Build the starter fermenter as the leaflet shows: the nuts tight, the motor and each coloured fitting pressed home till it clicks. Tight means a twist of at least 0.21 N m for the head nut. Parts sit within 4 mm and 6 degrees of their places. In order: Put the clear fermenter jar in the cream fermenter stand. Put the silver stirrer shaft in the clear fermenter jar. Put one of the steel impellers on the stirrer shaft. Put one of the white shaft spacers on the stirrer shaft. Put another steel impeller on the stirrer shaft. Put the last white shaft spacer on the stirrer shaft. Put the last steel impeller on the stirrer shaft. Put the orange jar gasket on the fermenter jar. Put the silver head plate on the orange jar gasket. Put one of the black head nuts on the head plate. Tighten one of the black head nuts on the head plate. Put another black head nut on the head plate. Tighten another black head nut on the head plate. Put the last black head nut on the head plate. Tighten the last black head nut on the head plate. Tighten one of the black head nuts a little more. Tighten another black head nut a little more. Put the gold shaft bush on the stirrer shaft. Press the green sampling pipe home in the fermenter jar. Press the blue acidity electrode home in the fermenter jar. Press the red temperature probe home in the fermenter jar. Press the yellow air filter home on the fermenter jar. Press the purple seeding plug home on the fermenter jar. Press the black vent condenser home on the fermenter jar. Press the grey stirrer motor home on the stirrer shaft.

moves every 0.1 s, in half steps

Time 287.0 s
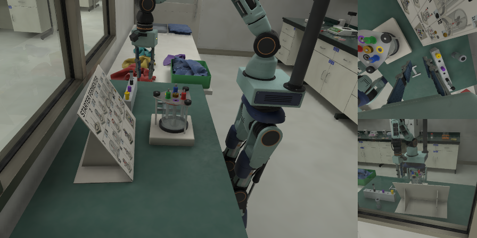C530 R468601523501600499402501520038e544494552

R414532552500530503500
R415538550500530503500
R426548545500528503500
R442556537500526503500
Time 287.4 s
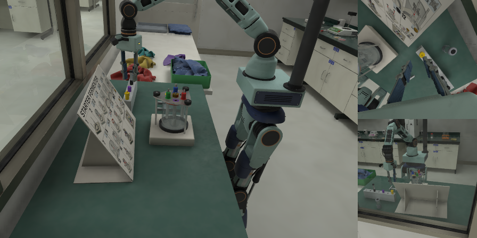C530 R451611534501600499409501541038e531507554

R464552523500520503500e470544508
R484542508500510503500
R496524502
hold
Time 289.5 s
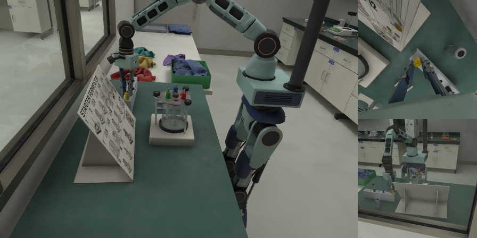C530 R449629536500600500412500547023e524518555

hold
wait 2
R501478498
R501456498
R504438498
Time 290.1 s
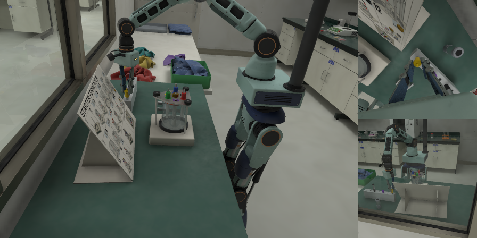C530 R449625536500600500412500547023e525515555

R511432495
R527426483
R549426466
R565438453
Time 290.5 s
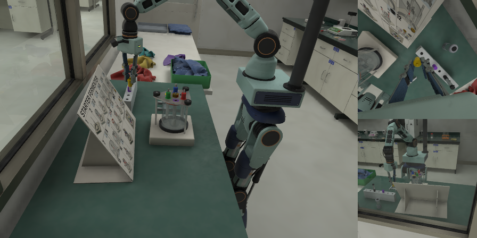C530 R455609532499600500412499547023e533504553

R573450446
R575458443
R572460443
R576458441
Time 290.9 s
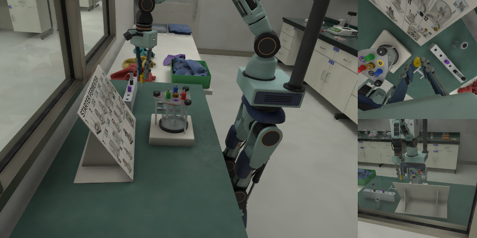C530 R471599520499600500412499547023e546492548

R581456442
R583460446
R583468449
R578482450e549472486
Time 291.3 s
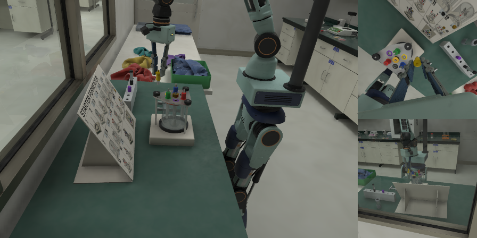C530 R488591508499600500412499547023e560482543

R565496453
R538516471
R514530488
R501524498
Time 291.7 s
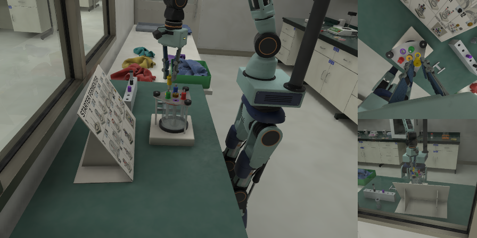C530 R498593501500600500412500547023e563481541

R499508502
hold
hold
R497510500
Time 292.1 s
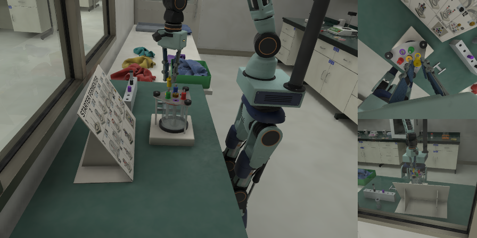C530 R498594501500600500412500547023e563481541

R497520500
R498522499
R501520498
R501516498
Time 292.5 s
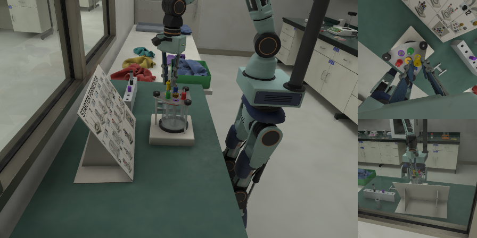C530 R497599501500600500412500547023e560482541

R498516499
R500518500
R500518500
R500516500
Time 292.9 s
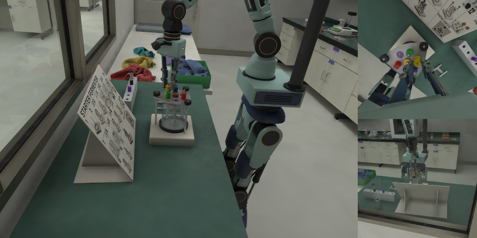C530 R497602501500600500412500547023e558483541

R500514500
R500510500
hold
hold
R500506500
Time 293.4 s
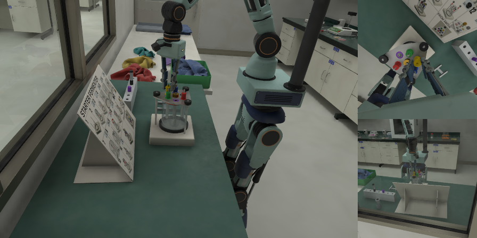C530 R497603501500600500412500547023e557483541

R502502501
R502500501
R502496501
hold
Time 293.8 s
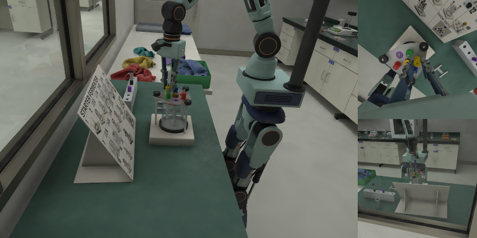C530 R497603501500600500412500547023e558483541

hold
R502498501
R502500501500500500514
R502500501500500500509
hold
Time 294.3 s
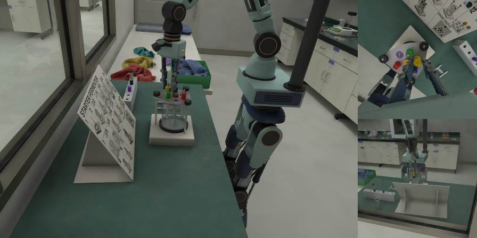C530 R497603501500600500412500547034e558483541

hold
hold
hold
R500476500
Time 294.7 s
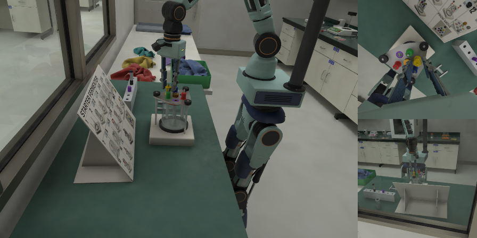C530 R497603501500600500412500547032e558483541

R496454502500502500500
R481442520500512500500
R461448541501524498500
R445478564501532498500
